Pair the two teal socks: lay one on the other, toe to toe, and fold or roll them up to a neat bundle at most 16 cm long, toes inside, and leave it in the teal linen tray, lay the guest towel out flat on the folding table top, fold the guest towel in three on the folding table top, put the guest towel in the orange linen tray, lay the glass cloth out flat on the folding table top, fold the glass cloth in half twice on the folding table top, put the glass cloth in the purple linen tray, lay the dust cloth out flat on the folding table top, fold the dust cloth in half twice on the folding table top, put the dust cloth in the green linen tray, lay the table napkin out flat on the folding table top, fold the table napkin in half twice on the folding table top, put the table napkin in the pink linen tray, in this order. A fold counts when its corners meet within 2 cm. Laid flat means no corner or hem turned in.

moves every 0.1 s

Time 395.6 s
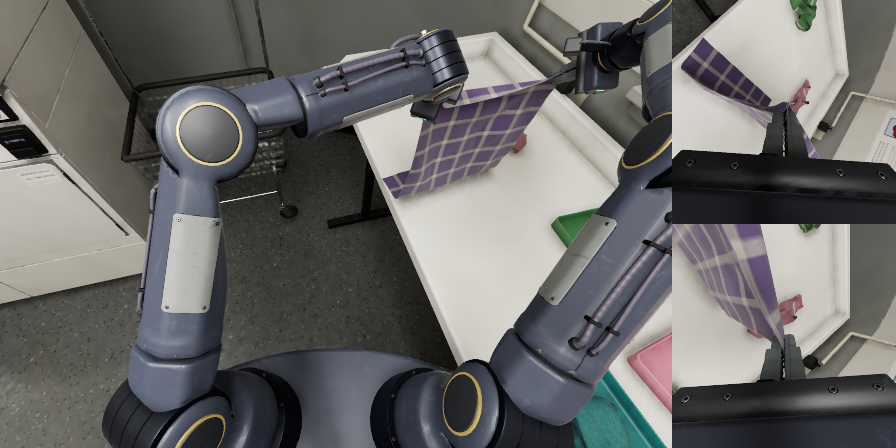C556 R619603414496574567495433574002e584556305 L549603396527568568532427560002e464560318 E500556

R504519478 L505521477
R504519479 L505520477498501501500
R504519479499500500500 L504520478
R504519480 L504520479
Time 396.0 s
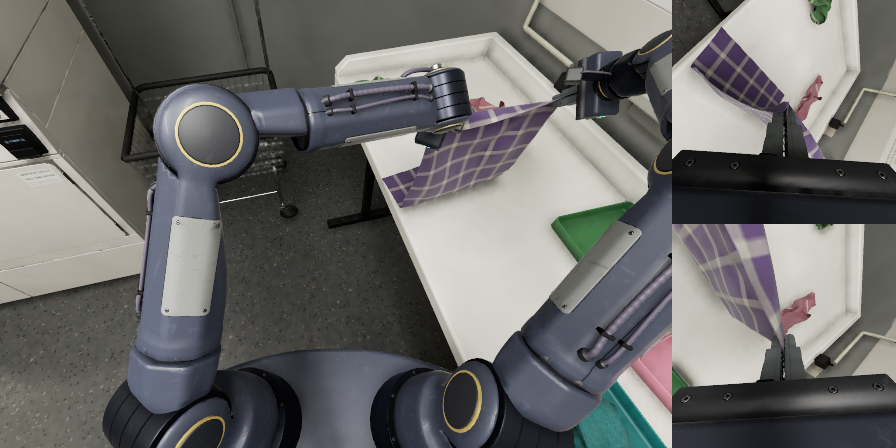C556 R621611406496575566495434575002e586553300 L552611388527570567533428561002e465559317 E500556

R505519480499499500500 L504520478499501500500e502501500
R505520480499499500500 L504519478499501501500e503502501
R505520479498499500500 L504520478
R504520479 L505521478499500501500
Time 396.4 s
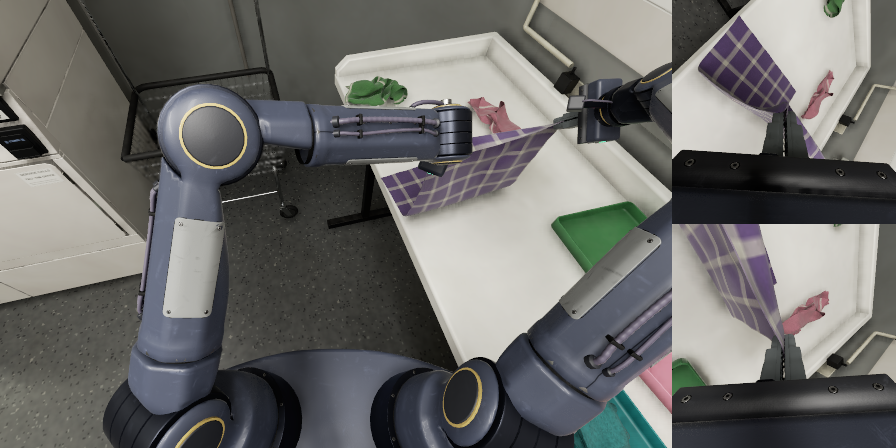C556 R623620397495577564495436577002e589551295 L554621378527570566534429562002e466558316 E500556

R504520479499499500500 L505521478
R504521479 L505521478498501501500
R504520479499500501500 L505521478
R503520480 L504521479
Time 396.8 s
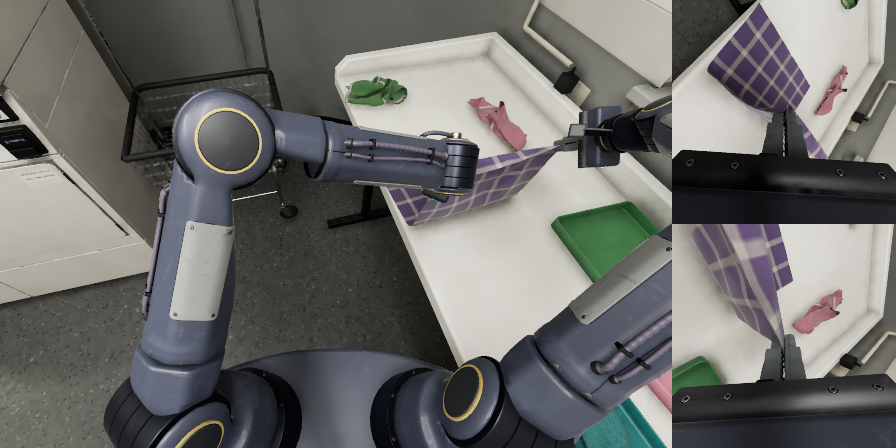C556 R625630389494577563495437577002e592551291 L557630370527572564535431563002e469559315 E500556

R504521480498499500500 L505520479499501501500
R505521479 L505520479e510506502
R505519481 L504520480499501501500e502520517
R504515483499499500500 L504519481499501501500e492543537
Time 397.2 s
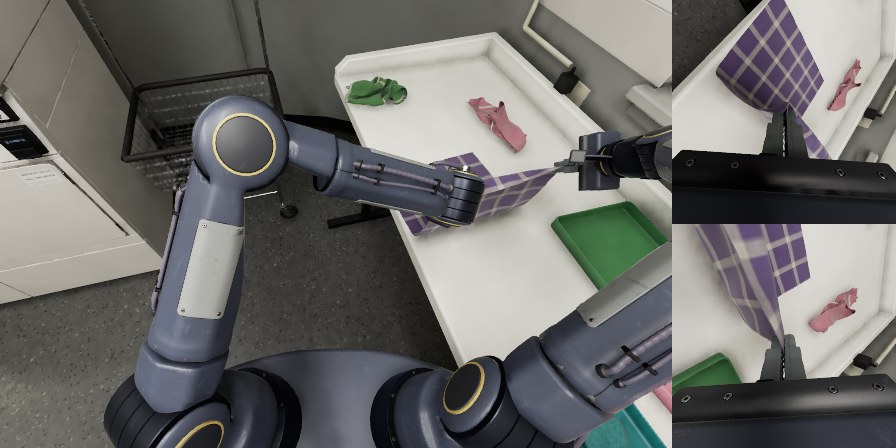C556 R628638382493578562494438578002e595552289 L559639361526573563537432563002e472562317 E500556

R502514484 L502516484e487564547
R503517483 L502515485499500500500e493564538
R505520480499500500500 L503518482e501558526
R505521479e513507493 L505520479499500500500e507553517
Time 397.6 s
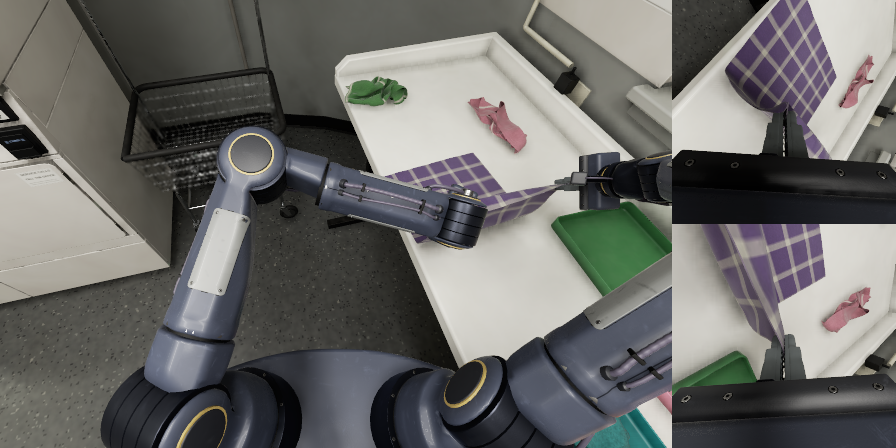C556 R630646375493579560494439579002e598553287 L561646354526575561538434565002e469586332 E500556

R505520479499499501500e515508491 L505521479e510550511
R505520479e516509490 L504521480499500501500e511546507
R504521480499499500500e516510490 L504521479e512542503
R504521480498499500500e516511489 L504521479499501501500e512540501
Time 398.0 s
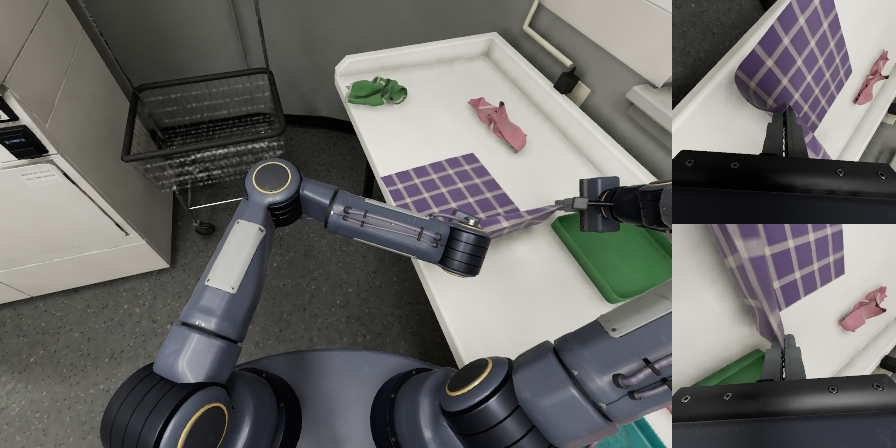C556 R632655366492580559493440580002e604556282 L563655346526576560538435565002e473605336 E500556

R504520480e516511489 L505521479e512538498
R504520480e516511489 L505521479499500501500e512536496
R504522480499500500500e517513488 L505522478499500501500e513535494
R505521480e517515486 L505522480499501501500e511532493
